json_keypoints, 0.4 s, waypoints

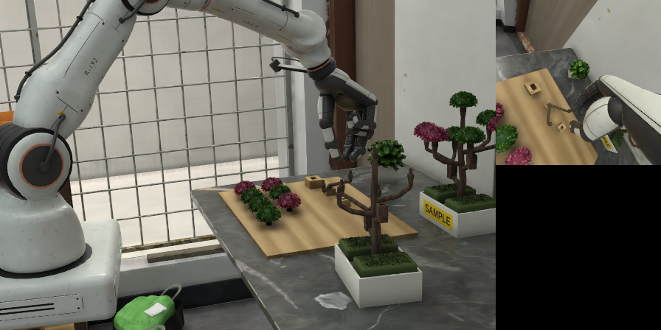R 690 343 124, -6 -24 -97, 87 47 -17, 20, tips 21 45 176, 34 87 178, 9 87 178, -14 57 93, -30 56 84. Base. Camera 289 -1169 544, 11 96 -27, 99 -13 -6
{"arm": {"points": [697.5, 371.5, 239.9, 672.5, 333.3, 127.1, 707.6, 352.2, 120.2], "thumb": [21.1, 45.4, 176.1], "index": [33.7, 87.1, 177.9], "middle": [9.3, 87.2, 178.3], "ring": [-14.4, 57.2, 93.5], "little": [-30.4, 55.7, 84.2]}, "base": [0.0, 0.0, 0.000]}

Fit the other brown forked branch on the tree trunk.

{"arm": {"points": [683.9, 399.9, 203.6, 676.7, 358.1, 89.5, 707.8, 384.0, 85.3], "thumb": [21.1, 44.8, 176.1], "index": [33.7, 86.6, 177.9], "ring": [-14.5, 57.3, 93.0], "little": [-30.2, 56.2, 83.7]}}
